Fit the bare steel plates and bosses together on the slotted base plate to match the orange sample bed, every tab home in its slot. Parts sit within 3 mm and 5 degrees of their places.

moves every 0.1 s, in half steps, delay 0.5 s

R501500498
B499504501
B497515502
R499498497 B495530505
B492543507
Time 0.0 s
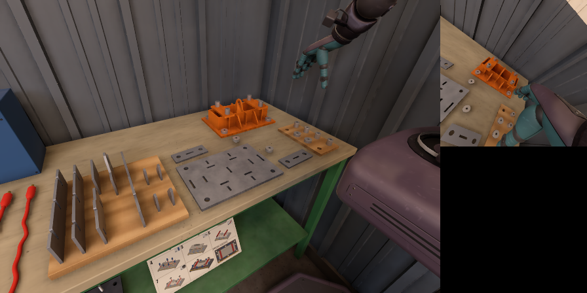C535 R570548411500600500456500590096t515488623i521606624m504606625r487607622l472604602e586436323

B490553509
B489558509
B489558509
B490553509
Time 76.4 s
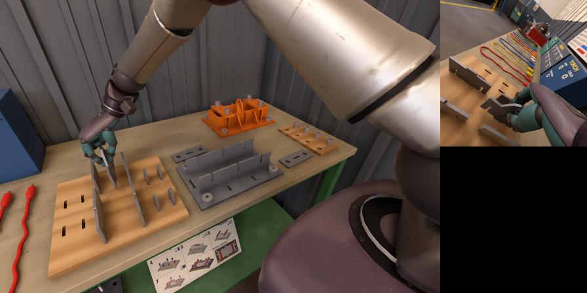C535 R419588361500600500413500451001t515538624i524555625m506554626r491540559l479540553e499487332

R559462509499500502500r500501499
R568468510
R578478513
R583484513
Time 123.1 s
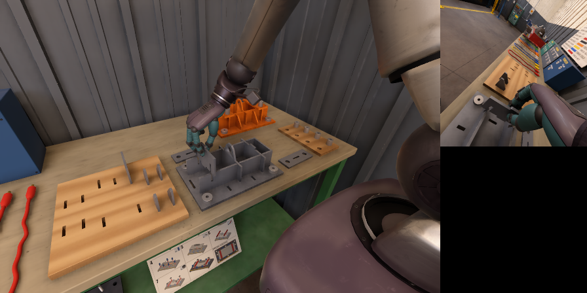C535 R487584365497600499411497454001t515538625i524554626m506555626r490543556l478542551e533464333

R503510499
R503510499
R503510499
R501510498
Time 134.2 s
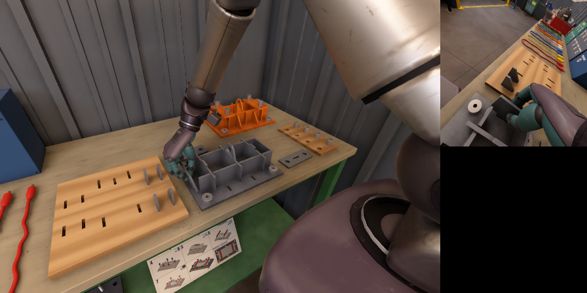C535 R474602359520598498417515447001t515538624i524555626m506554626r490542556l478541551e513476334

R513498510492500521500
R511498509499500518500
R511500504504500514500
R510502499508500509500
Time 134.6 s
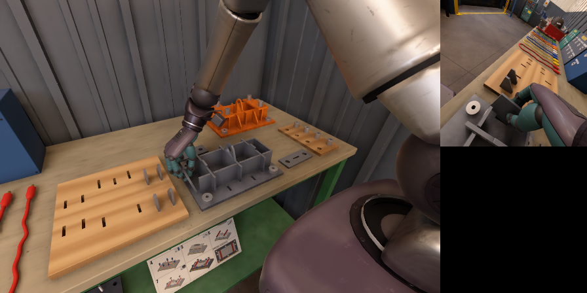C535 R474602360512599493416506447001t516538624i524555626m506553625r490542556l478541551e516477338

R510504494510500506500
R508504493
R508506493506500501500
R506504494504500500500
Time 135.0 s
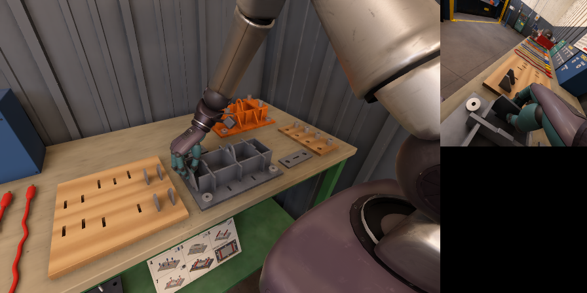C535 R475602361500600490415495447001t516538624i524555626m506554626r490542556l478541551e523479344

R505504496
hold
hold
R502502497501502498500t500508498i499496499m500496498
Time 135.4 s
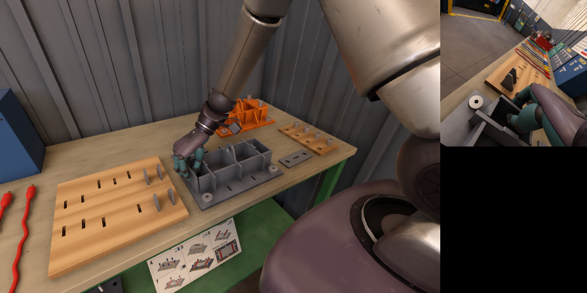C535 R476603361496600495416494447001t516538624i524555626m506554626r490542556l478541551e525478344

Rt500501500i500499500m500499500
R502500497t500498500i500502500m500502500
R503496499500500500500t500497500i500504500m500504500
R503482499t500494500i500508500m500509500r500499501l500499501
R503464499r500497503l501498503
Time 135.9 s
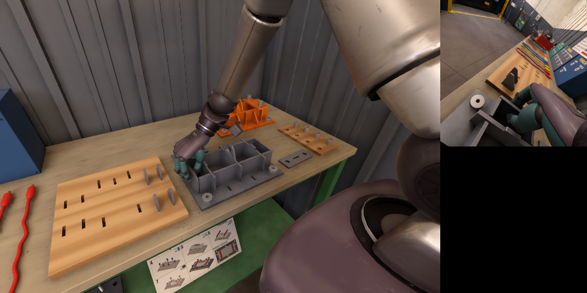C535 R477604360496600497416495447001t515538624i524554626m506553625r490542556l478541551e526478344

R501444498t500498500i500504500r500498506l501498505
R498432499t500499500i500502500m500502500
R487434499r500500503
R472444500498500499500r500500502l500500502
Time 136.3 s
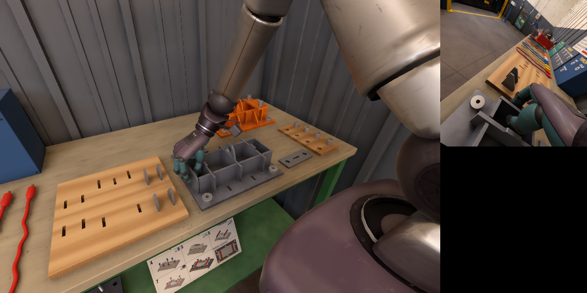C535 R477604360497600497415496447007t515534625i524557626m506556625r490542556l478541551e525477343

R450462503499502497500r500500502
R429474503498502496500r500500502l500500502e469506489
R406488503499504495500r500500502e455520497
R391496504499504495500r500500502l500500502
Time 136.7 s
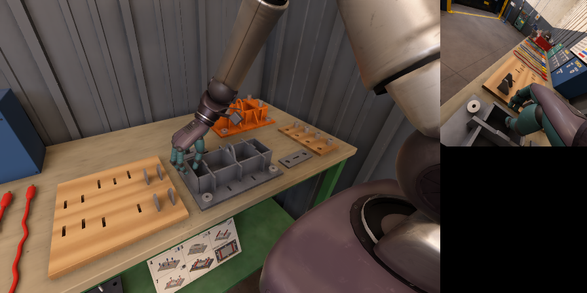C535 R477594360497600497415496447017t515531625i524563626m506563625r490540562l479539556e527472339

R390500503500504496500
R399502504500504496500
R423502502
R448502502
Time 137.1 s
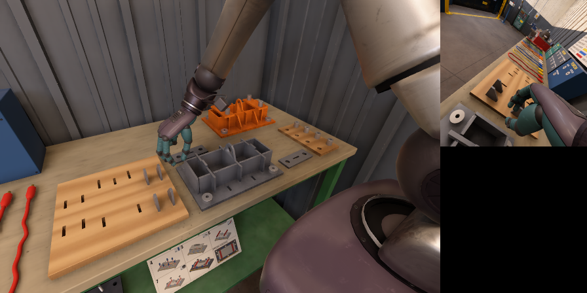C535 R467587361499600496415497448018t515530625i524563626m506563625r490540564l478539558e524469334

R474500501
R491498499500500500500
hold
R503498499
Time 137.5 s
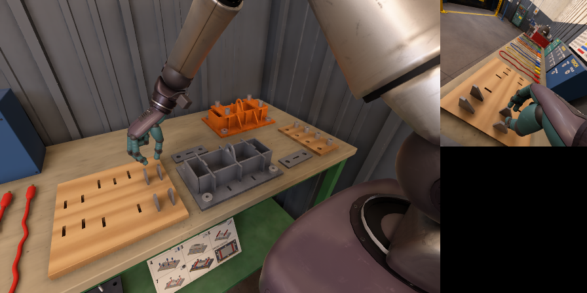C535 R448588362502600495413500450018t515530625i524563626m506563625r490540566l478539560e513475334

hold
R503502499
R503518499
R502540497t500502500i500498500m500499500
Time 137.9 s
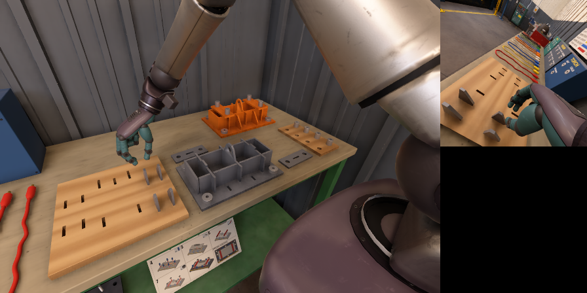C535 R442588362503600495413500450018t515530625i524563626m506563625r490540566l478539560e509478333

R501560498t500506498i499496499m500498499l501500499
R503568499t500503500i500497500m500497500l501500500e488542528
R503560499t500505498i500497499m500498499l500500499e492540526
R503546499t500502500i500496500m500496500l500500501
R504526498t500503500i500495500m500496500
Rt500501501m500496501
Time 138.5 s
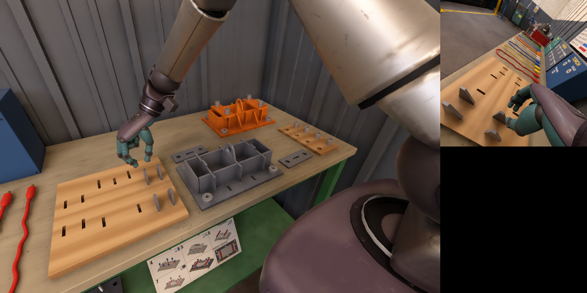C535 R442591362503600495413500450017t515531625i524563626m506563625r490540566l478539560e508480334

Rt500503500i500495500m500496500
Rt500498500i500499500m500495500
Rm500495500l500500499
Rt500504499i499497499m500499499
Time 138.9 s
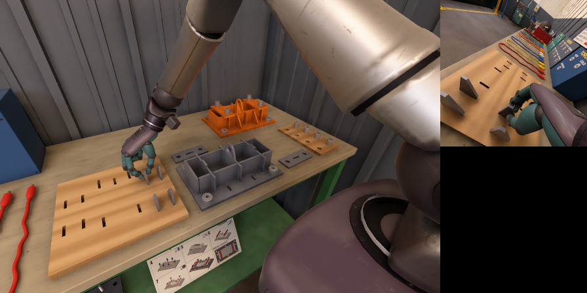C535 R442602362503600495413500450008t515536623i524559625m506560625r490540566l479539559e506487338

Rt501512497i499495498m500499498r500500498l500501498
R503496499t502517495i499493498m500497497r500500497l501500497
R503484499m499495497r500500497l501501497
R503466499t501513495i498492497m499494497r500500497
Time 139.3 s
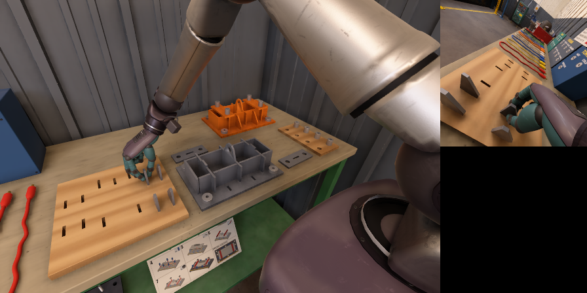C535 R442604362503600495413500450004t515536624i524555626m506555625r490540566l479539560e506488339

R504442500r500500497l500500498
R508426502r500500497l500500498
R515418506t502513496r500500497l500500498
R523420513
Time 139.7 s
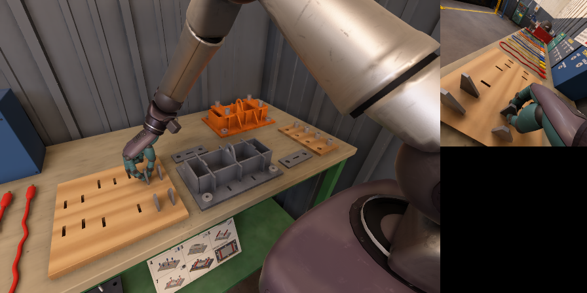C535 R442604362503600495413500450002t515538624i524554625m507555625r490540564l479539558e506488339

R535432520499500497500r500501498l500501498e528464488
R545446526
R555464532500500496500
R566478538500500496500r499501498l500501498
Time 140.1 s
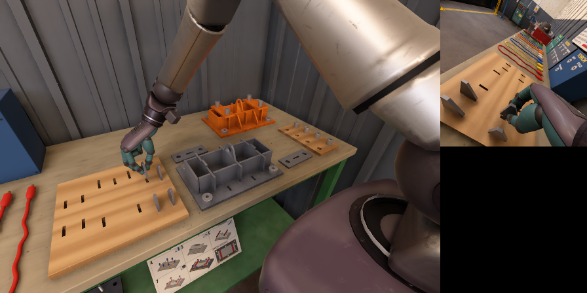C535 R443596362503600496413500450001t514538624i524553625m506555625r490540560l479540555e508482336

R581490544500500493500
R594498554500500493500
R606500561500500493500r500502499e534504529
R613502565500500493500e537506533
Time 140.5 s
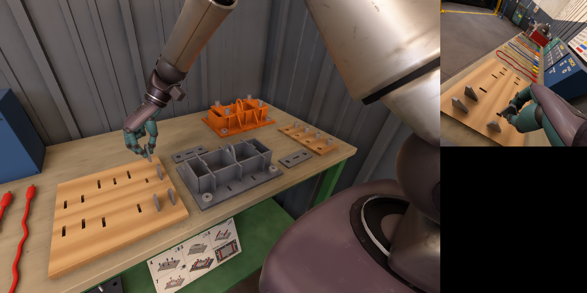C535 R448583365504600496413501450001t514538624i524553625m506555625r490541558l478541553e512475333

R616502567500500493500e537510533
R616504567501500491500e534514533
R614506566501500491500e533518535
R613510565501500491500e532522537
